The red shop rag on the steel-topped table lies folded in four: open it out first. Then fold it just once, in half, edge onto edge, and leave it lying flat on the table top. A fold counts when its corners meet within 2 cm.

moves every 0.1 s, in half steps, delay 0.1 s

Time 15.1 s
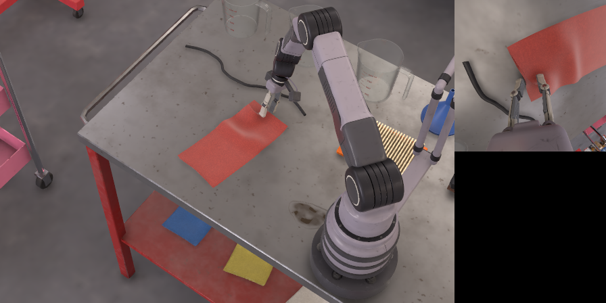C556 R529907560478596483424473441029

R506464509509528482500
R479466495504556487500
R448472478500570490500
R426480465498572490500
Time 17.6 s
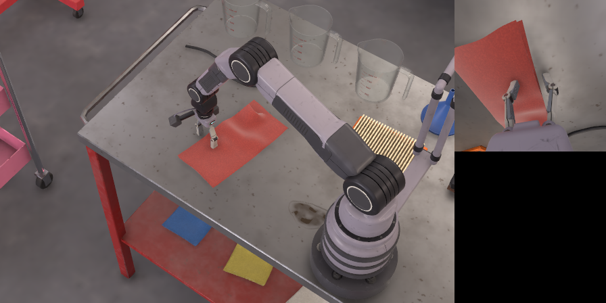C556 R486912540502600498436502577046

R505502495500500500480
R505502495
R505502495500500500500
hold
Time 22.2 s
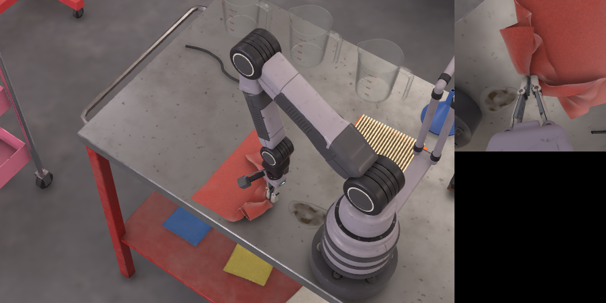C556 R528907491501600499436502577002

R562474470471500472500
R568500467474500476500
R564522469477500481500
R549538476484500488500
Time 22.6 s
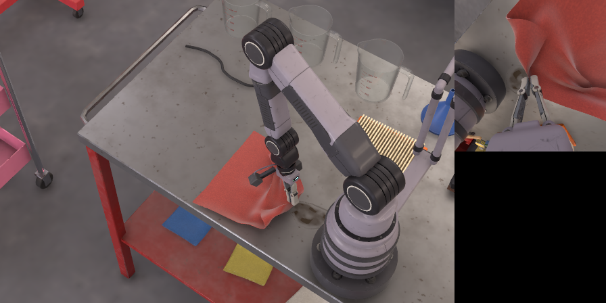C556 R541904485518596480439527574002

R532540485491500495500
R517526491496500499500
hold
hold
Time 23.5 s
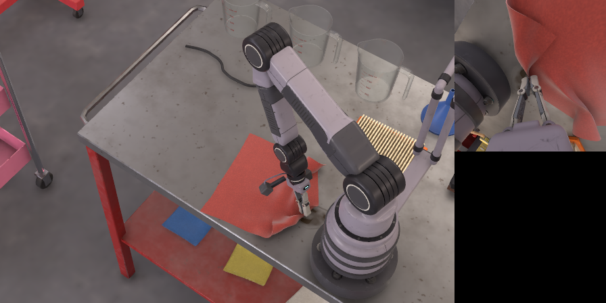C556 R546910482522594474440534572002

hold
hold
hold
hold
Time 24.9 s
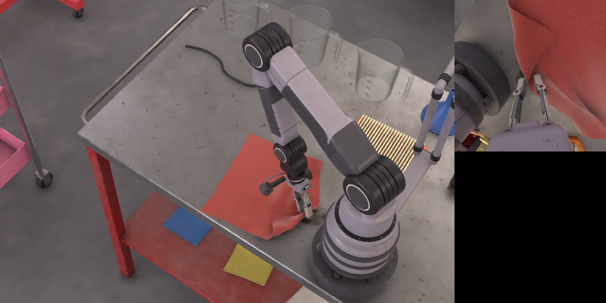C556 R546910482522594474440534572015

hold
R498494502500500500504
R495480505502500502500
R486462512507500505500
R467446524514500510494
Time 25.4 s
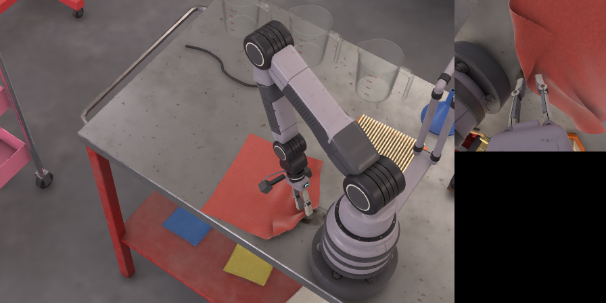C556 R546907483521594475440533573019

R445444537521500517480
R423458553526500522500
R406480568526500522500
R393500576524500521500
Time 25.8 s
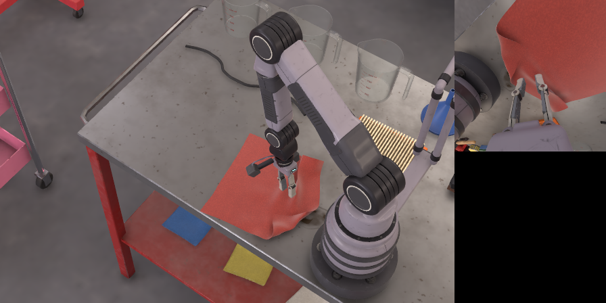C556 R533897492509599490437513576018

R389518579517500516500
R391534576509500509500
R403546566
R427552552
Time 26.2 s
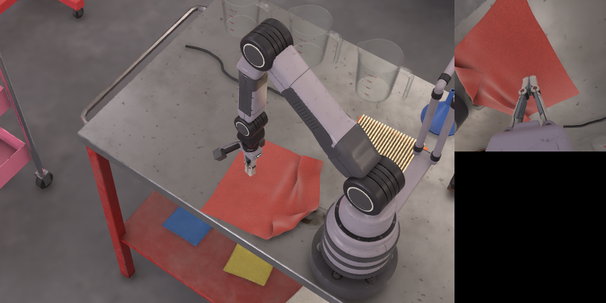C556 R511902508500600500436500577000

R455550534
R480540515
R495528505
R499514504500502502500
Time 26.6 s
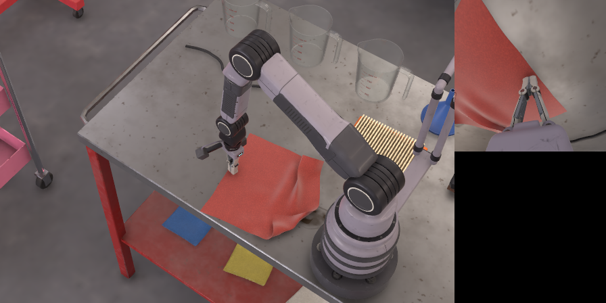C556 R503911514500600500436500577000

R496506515500504500500
R491506534500510500500
R488506553500514500500
R484506565500518500500
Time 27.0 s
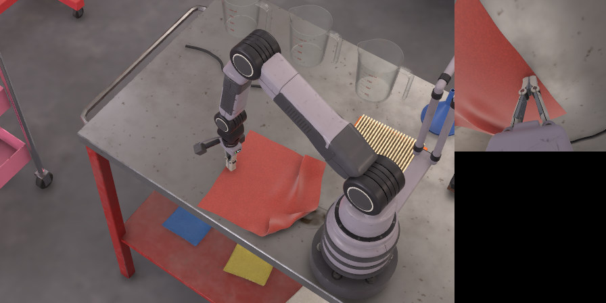C556 R501911519500600500440500580000

R483506572500518500500
R482506574500520500500
R481506572500520500500
R483506572502520500500
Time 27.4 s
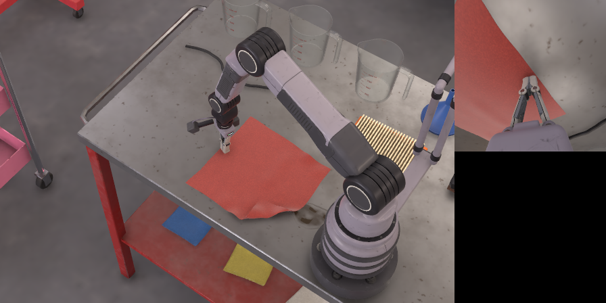C556 R498911533500600500451500587000

R485508567502518500500
R486508561500516500500
R489494546500514500500
R496462525500510500500
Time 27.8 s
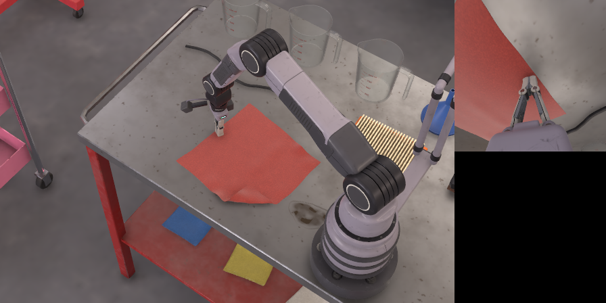C556 R494911546500600500462500592000

R499442508500508500500
R500458500
hold
hold
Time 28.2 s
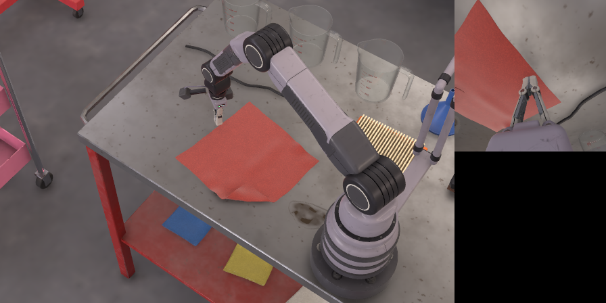C556 R494903548500600500466500594000

R517490465500510498510
R535480429499522496512
R544482410500524498500
R548496405498520498512
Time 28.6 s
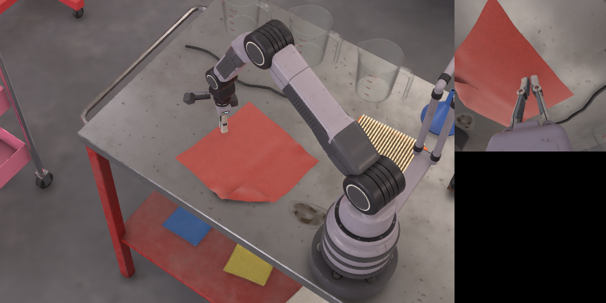C556 R499901539501600500475501597007

R547506403498518498500
R548516407498518498500
R543532414497520496500
R539546425497522496500
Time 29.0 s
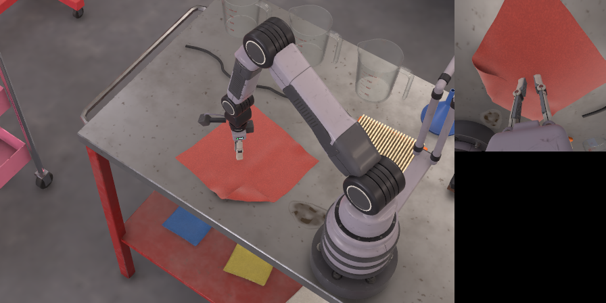C556 R508903519502600498488502599015

R523546454500516498500
R509536482
R500522498
R500508500500500500513
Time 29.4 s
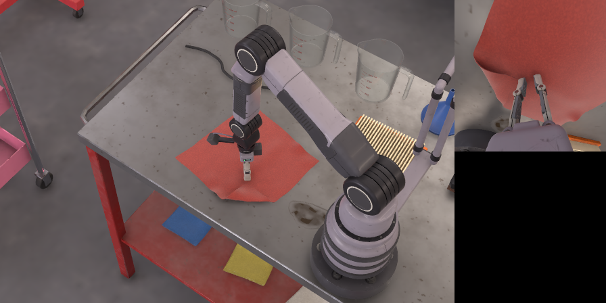C556 R512911511503600498498502600015

R499504494
R500504488500500502524
R500506486
R502506486500498502522
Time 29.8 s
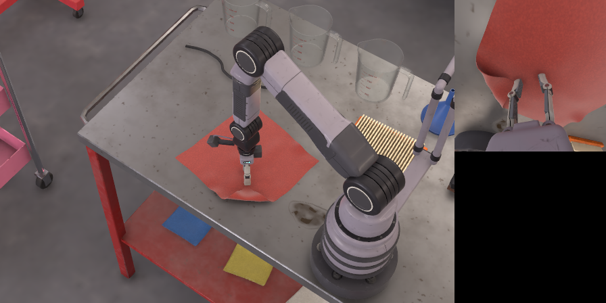C556 R512912510502600498498502600035

R502506486
R502508486502500500519
R502508486
R502510486500500500520
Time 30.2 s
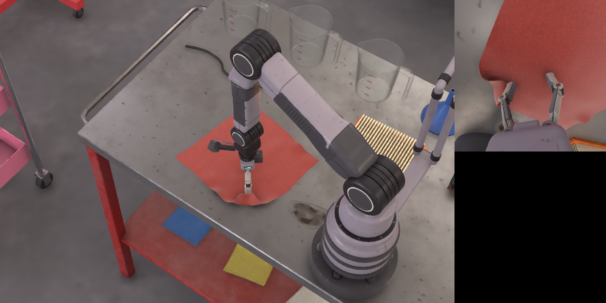C556 R512913507501600499498501600061

R500510486
R500510486500500500520
R500510486
R502506486
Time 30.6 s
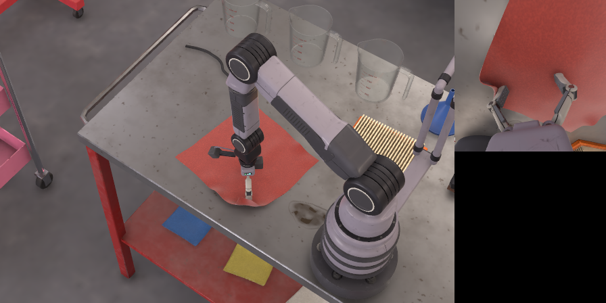C556 R512915503501600500498501600086

R500478490500500502500
R499452496
R500458500500500502500
hold
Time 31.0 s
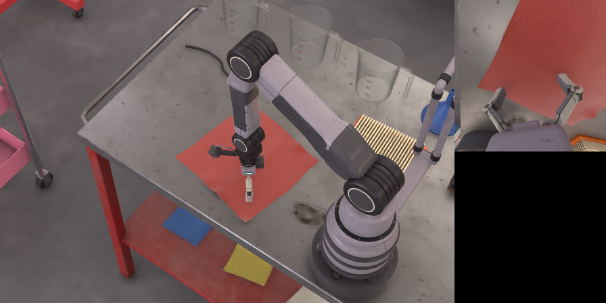C556 R512909502500600500498500600090

R500498502
hold
R504498499500496500479
R528494496500472500500
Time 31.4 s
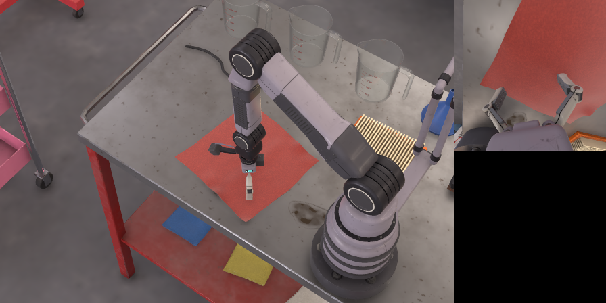C556 R512908502500600500498500600090

R554490493500448500460
R568488493500436500464
R570492493500434502469
R570496493500432500500
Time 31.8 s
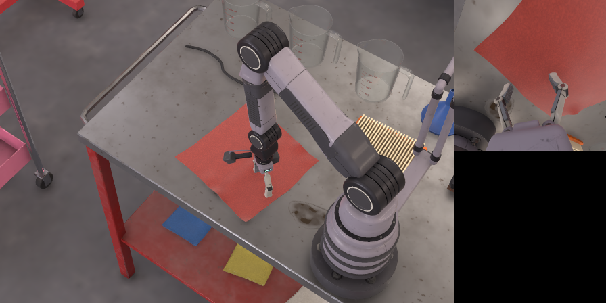C556 R523906501500600500463500593063

R564500494500436500500
R540500496500460500500
R516500497500484500500
hold
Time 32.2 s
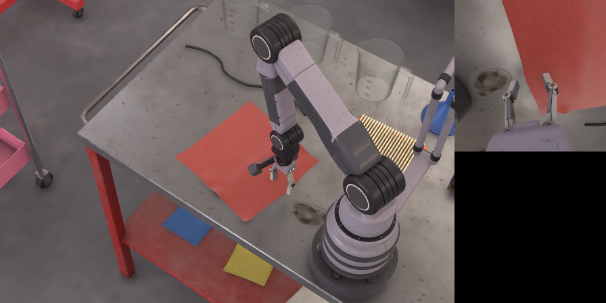C556 R534906499500600500432500574045

hold
R500518500502500502500
R500534502505500503500
R500534502
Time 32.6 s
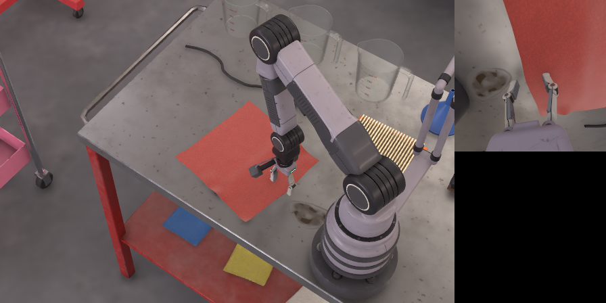C556 R534909499499600501432498573045

R500524500
R500514500
hold
hold
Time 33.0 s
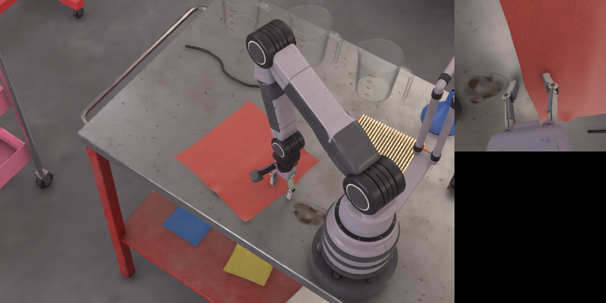C556 R534912500498600502432497573046

R498504502500500500489
R497504505502500502479
R495502507
R493502507503500504500
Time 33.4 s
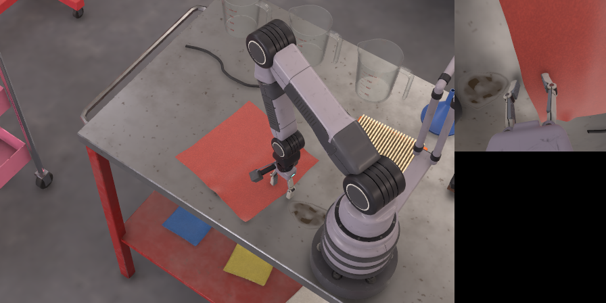C556 R534912500498600503432497573039

hold
R497506505500500498494
R495504507481500485500
R491500509463500470493
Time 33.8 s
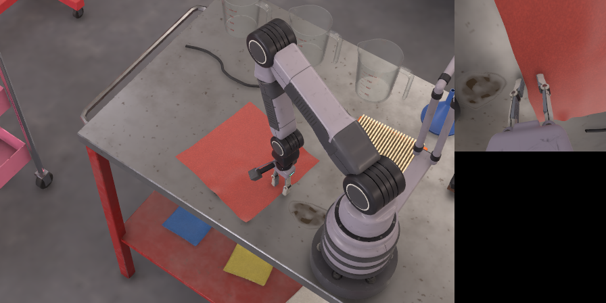C556 R533912501499600502432498573024

R491498509451500459500
R493500509449500458496
R493500507453500461500
R495500507462500468500
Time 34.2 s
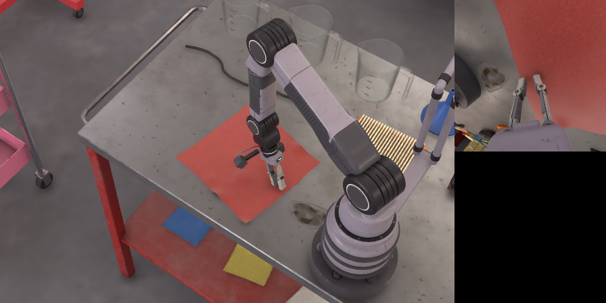C556 R531911503524592470436538567014

R500504500493500495500
R507508491530500525500
R512508486551502542500
R512508486554500544500
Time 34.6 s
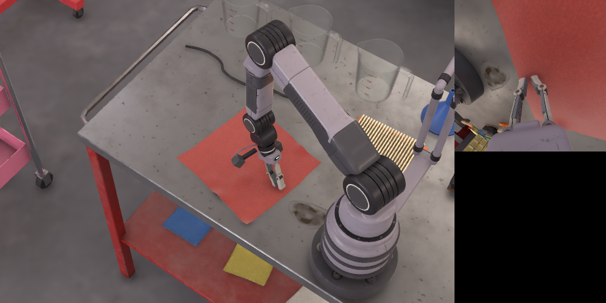C556 R531911502521594473435534568013

R509506492537500530500
hold
R500502500
hold
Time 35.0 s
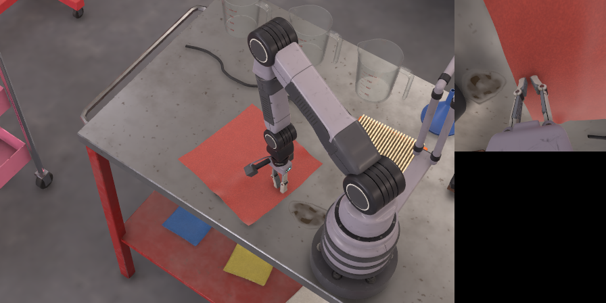C556 R533912501504600494432507573013

R500502500500500500505
R502496498502500502500
R505490493507500505529
R510492488509500509500
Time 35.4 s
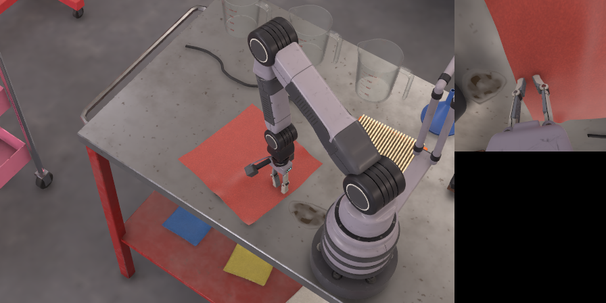C556 R533911501503600496432505573020

R517498481512500510500
R516502483509500507500
hold
hold
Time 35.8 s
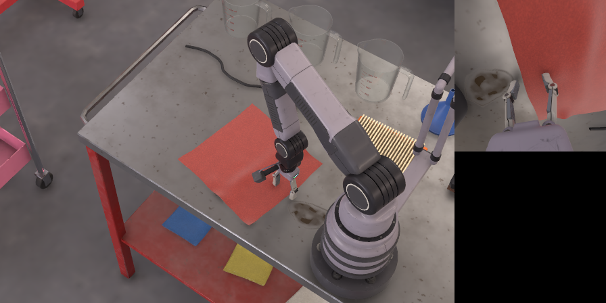C556 R535911498498600503432497573045

hold
R500510498
R501518496502500502500
R501514496
hold
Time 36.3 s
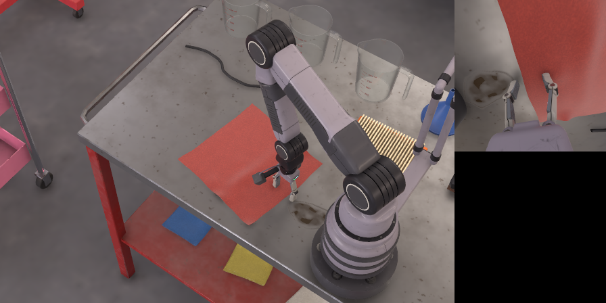C556 R536912497498600503432496573045

hold
R496504503500500502489
R493504505502500502479
R491502506505500503500
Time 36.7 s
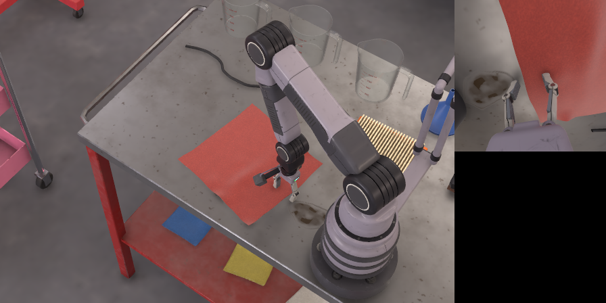C556 R536912497497600503432496573045

R491504508505500505500
hold
hold
hold
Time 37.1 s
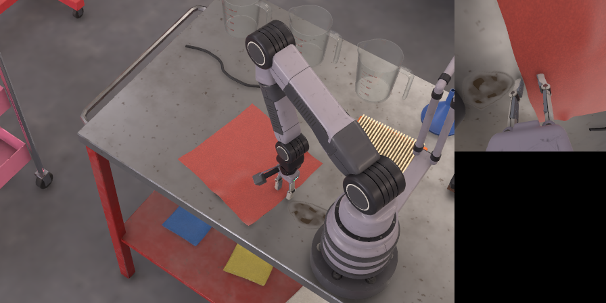C556 R535912498496600504432494573027

hold
R495506505505500503494
R493506507500500500500
R491504509481500485500
R492502511463502470495
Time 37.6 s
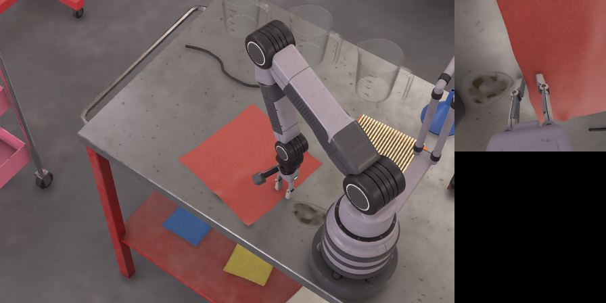C556 R535912498498600503432496573022

R492500511453500461500
R493498509451500459496
R491500509453500461500
R493500507458500464500
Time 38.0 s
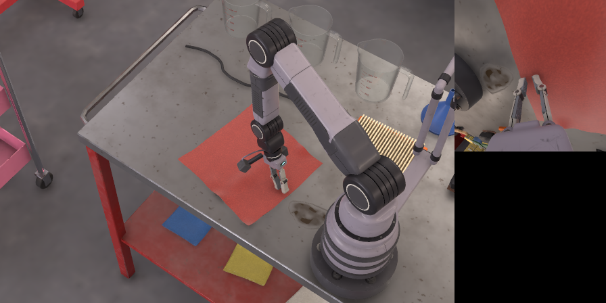C556 R533911500523593471436536568013

R495500505472500476500
hold
hold
hold
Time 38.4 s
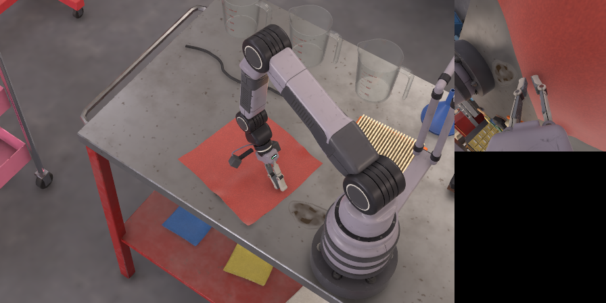C556 R532911501534583457442555560013

R505488495519500517519
R509478491540500534537
R510490488551500542500
R510508488553500542537
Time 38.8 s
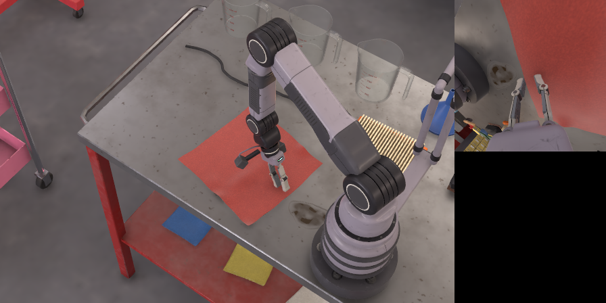C556 R533908500521594473436534568023

R507518491545500537500
R503520495535500529500
R500520500519500517500
R500518500507500507496
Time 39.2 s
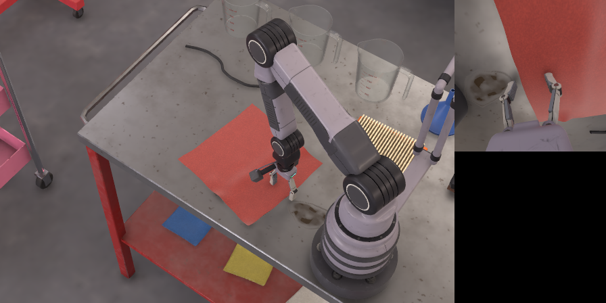C556 R534912498499600502432498573057

R497512505
R495504505502500500482
R489504510
R490504512
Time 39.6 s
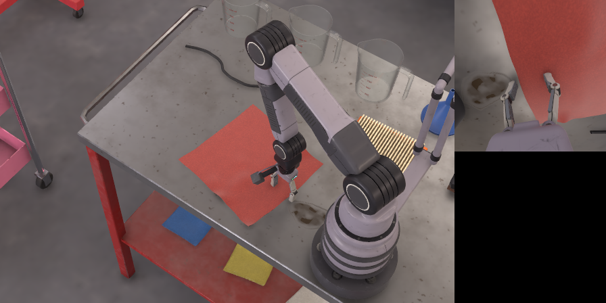C556 R535912498499600502432497573047

R491506509503500504500
R493506507500500502495
R493502509486500488500
R490498512467500473495
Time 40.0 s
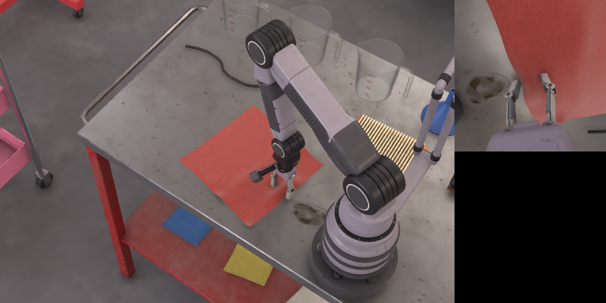C556 R534912499499600501432498573038

R490494512453500461500
R492494511448500456494
R490494512449500458500
R490494512453500461492
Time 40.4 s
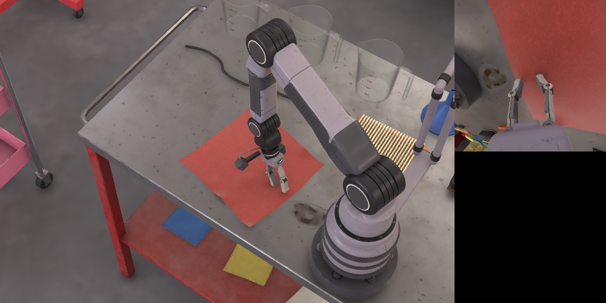C556 R532910502524592470437538567028

R491496509470500475500
R495500505486500488500
hold
hold
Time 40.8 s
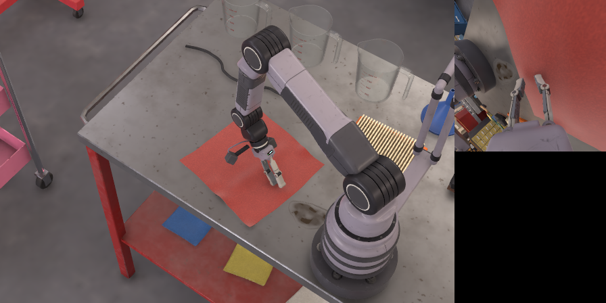C556 R530910503537581454444559558022

hold
R510494488524500521512
R521488476547500539522
R525492470556500546500
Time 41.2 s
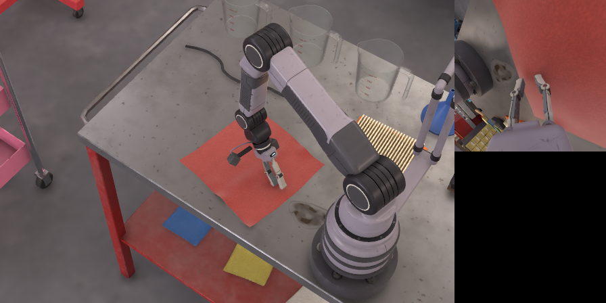C556 R531909502529588463439547564025

R524504472552500544500
R517512479545500537500
R512514488535502529500
R505516495521500517500
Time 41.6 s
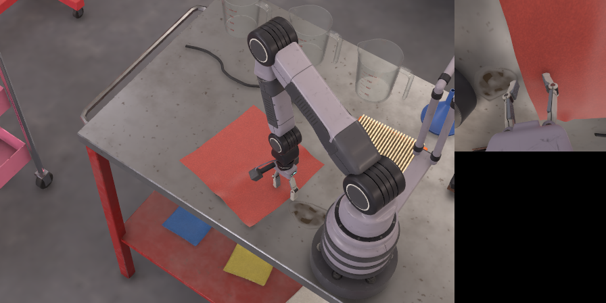C556 R536910496503600496432505573046

R502518498509500509491
R496514503
R495504505502500502481
R491504509
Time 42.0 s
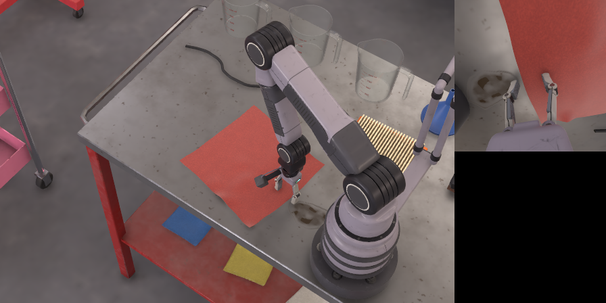C556 R537912496498600503432497573042

R491506509
R491506509503500504500
hold
hold
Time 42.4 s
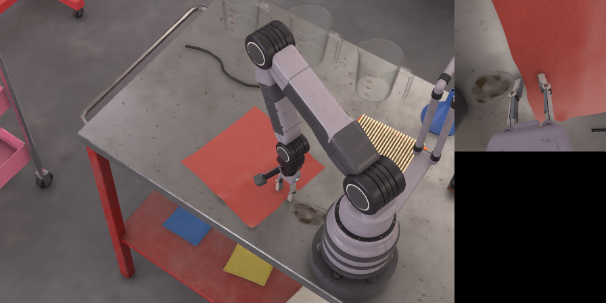C556 R536912497497600503432495573028

R497506505
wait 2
R493504507483500484495
R490500512462500468500
R491498509463500470500
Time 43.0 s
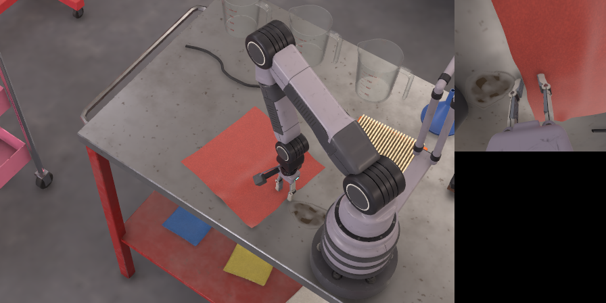C556 R535912497500600500432501573026

R499502504479500483500
hold
R500504500
hold
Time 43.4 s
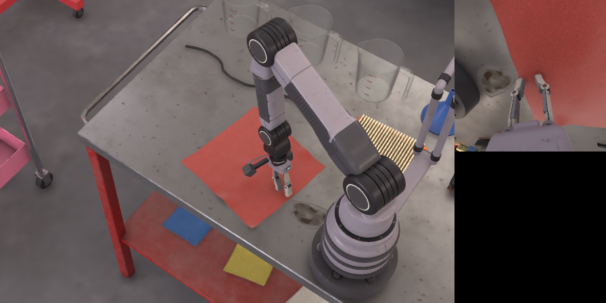C556 R534911498514598483433522571022

hold
R502502498502500502516
R504498487511500508500
R507494479523500519519
